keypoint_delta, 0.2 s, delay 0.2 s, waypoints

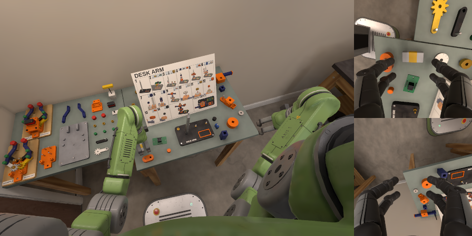R 391 649 316, -1 98 17, -100 0 -6, 60, tips 18 -38 146, 18 38 146, -18 38 146, -18 -38 146. L -173 796 310, 0 100 -1, -40 0 92, 78, tips 18 47 147, 18 -47 147, -18 -46 147, -18 47 147. Base. Camera 849, 0 87 49, 100 0 0

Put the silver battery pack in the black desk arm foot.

R500500501504500498495500497t500500500i500500500m500500500r500500500 L500533498500499501499500500t500500500i500500500m500499500r500500500
